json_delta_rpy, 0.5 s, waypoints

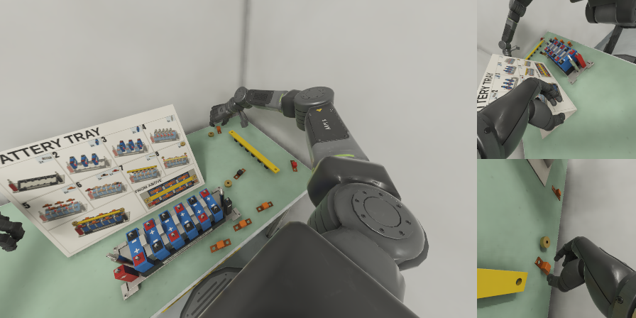R 646 -447 36, 45 -22 -87, 45 89 0, 19, tips 15 23 124, 16 70 125, 6 43 74, -10 40 66, -21 39 59. L 459 237 155, 0 0 -100, 26 97 0, 23, tips 15 -28 124, 24 -66 125, 6 -65 125, -10 -40 66, -21 -39 59. Base. Head -42 45. Camera 85 -55 531, 48 -47 -74, -67 -74 4

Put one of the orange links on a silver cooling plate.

{"right": {"position": {"x": 0.1, "y": -1.1, "z": -20.5}, "rotation": {"roll": -0.3, "pitch": -0.3, "yaw": 0.0}, "grip": 0.13, "thumb": {"thumb_x": -0.1, "thumb_y": 4.6, "thumb_z": 0.1}, "index": {"index_x": 0.0, "index_y": -5.2, "index_z": 0.1}, "middle": {"middle_x": 0.0, "middle_y": 0.1, "middle_z": 0.7}, "ring": {"ring_x": -0.3, "ring_y": 0.0, "ring_z": 0.2}, "little": {"little_x": -0.2, "little_y": -0.1, "little_z": -0.4}}, "left": {"position": {"x": 0.2, "y": 0.2, "z": 0.2}, "thumb": {"thumb_x": 0.1, "thumb_y": 0.1, "thumb_z": 0.0}, "index": {"index_x": 0.0, "index_y": -0.4, "index_z": 0.0}, "middle": {"middle_x": 0.0, "middle_y": 0.3, "middle_z": 0.0}, "ring": {"ring_x": 0.0, "ring_y": -0.1, "ring_z": -0.3}, "little": {"little_x": 0.4, "little_y": 0.0, "little_z": -0.2}}, "base": {"forward": 0.1, "left": 0.0, "turn_left": 0.0}, "head": {"pan": 0.2, "tilt": 0.0}}
